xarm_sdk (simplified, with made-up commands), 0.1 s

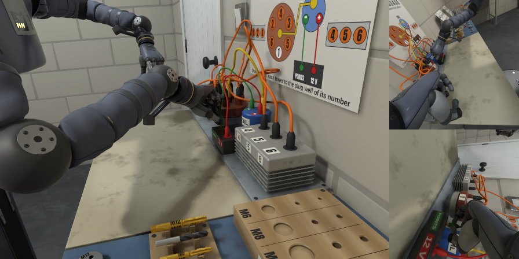R 576 -75 73, 74 -17 -64, 23 97 0, 0, tips 18 35 107, 19 56 111, 7 45 62, -11 43 55, -22 43 50. L 394 242 142, -16 -6 -98, -34 94 0, 11, tips 17 -29 106, 18 -65 107, 7 -44 74, -10 -40 66, -22 -39 59. Base. Camera 372 -721 321, 18 91 -37, 98 -21 -6
right.set_servo_cartesian([575.7, -74.8, 73.1, -179.8, 49.9, 167.1])
right.set_gripper_position(0)
right.move_thumb(17.7, 35.5, 107.4)
right.move_index(19.4, 56.1, 110.6)
right.move_middle(6.6, 44.9, 61.8)
right.move_ring(-10.5, 43.4, 54.9)
right.move_little(-22.1, 42.6, 50.0)
left.set_servo_cartesian([393.7, 242.1, 141.9, -179.9, -10.1, -160.2])
left.set_gripper_position(95)
left.move_thumb(17.3, -28.7, 105.7)
left.move_index(17.5, -65.1, 107.4)
left.move_middle(6.7, -43.8, 73.7)
left.move_ring(-9.9, -40.1, 66.1)
left.move_little(-21.7, -39.3, 59.1)
base.move(0.0, 0.0, 0.0)

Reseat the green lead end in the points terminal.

right.set_servo_cartesian([574.7, -75.3, 70.1, -179.8, 49.9, 167.1])
right.set_gripper_position(4)
right.move_thumb(18.8, 48.7, 99.7)
right.move_index(21.2, 41.3, 100.6)
right.move_middle(6.7, 45.5, 62.0)
right.move_ring(-9.9, 43.0, 55.4)
right.move_little(-21.6, 42.5, 49.8)
left.set_servo_cartesian([393.6, 242.1, 142.0, -179.9, -10.1, -160.2])
left.set_gripper_position(97)
left.move_thumb(17.4, -28.8, 105.7)
left.move_index(17.4, -64.9, 107.4)
left.move_middle(6.7, -43.6, 73.0)
left.move_little(-21.3, -39.5, 58.6)
